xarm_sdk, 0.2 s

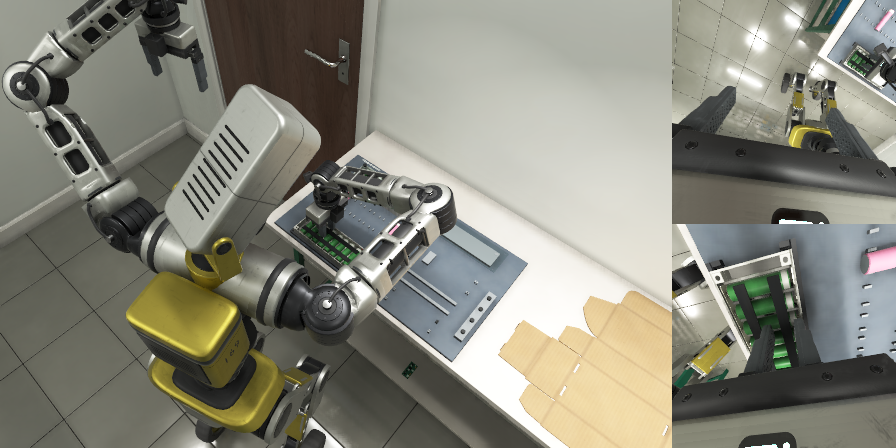R 392 -46 40, 0 0 -100, 96 -28 0, 25. L 343 283 448, 0 0 -100, 0 -100 0, 110. Base. Camera -281 -384 1076, 54 25 -80, 44 -90 2
right.set_servo_cartesian([392.1, -46.0, 39.8, -179.8, -0.1, 74.0])
right.set_gripper_position(192)
left.set_servo_cartesian([343.3, 282.6, 448.4, 180.0, 0.0, 0.0])
left.set_gripper_position(850)
base.move(0.0, 0.0, 0.0)

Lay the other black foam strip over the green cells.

right.set_servo_cartesian([393.2, -46.5, 38.8, -179.9, 0.0, 74.0])
right.set_gripper_position(202)
left.set_servo_cartesian([343.7, 282.4, 448.3, 180.0, 0.0, 0.0])
base.move(-0.2, 0.0, 0.0)
